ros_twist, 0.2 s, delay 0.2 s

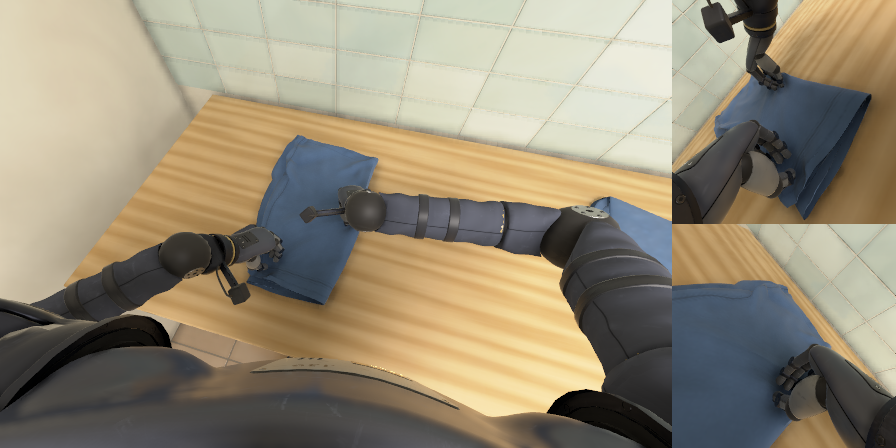R 475 38 817, 1 0 -100, 97 25 1, 9, tips 16 35 124, 21 59 125, 4 59 125, -13 53 121, -28 55 110. L 329 200 819, 0 0 -100, -83 56 0, 15, tips 15 -33 124, 20 -63 125, 4 -63 125, -13 -59 122, -28 -60 109. Base. Head 9 60. Camera 115 10 1414, 49 7 -87, 15 -99 0

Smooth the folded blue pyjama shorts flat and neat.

right_twist: {linear: {x: 0.000, y: 0.000, z: 0.000}, angular: {x: 0.00, y: 0.00, z: 0.00}}
right_gripper: {position: 0.011}
right_thumb: {thumb_x: 0.000, thumb_y: 0.000, thumb_z: 0.000}
right_index: {index_x: 0.000, index_y: 0.000, index_z: 0.000}
right_middle: {middle_x: 0.000, middle_y: 0.000, middle_z: 0.000}
right_ring: {ring_x: 0.000, ring_y: 0.000, ring_z: 0.000}
right_little: {little_x: 0.000, little_y: 0.000, little_z: 0.000}
left_twist: {linear: {x: 0.000, y: 0.000, z: 0.047}, angular: {x: 0.00, y: 0.00, z: 0.00}}
left_gripper: {position: 0.017}
left_thumb: {thumb_x: 0.000, thumb_y: 0.000, thumb_z: 0.000}
left_index: {index_x: 0.000, index_y: 0.000, index_z: 0.000}
left_middle: {middle_x: 0.000, middle_y: 0.000, middle_z: 0.000}
left_ring: {ring_x: 0.000, ring_y: 0.000, ring_z: 0.000}
left_little: {little_x: 0.000, little_y: 0.000, little_z: 0.000}
cmd_vel: {linear: {x: 0.000, y: 0.000}, angular: {z: 0.00}}
head: {pan: 0.00, tilt: 0.00}
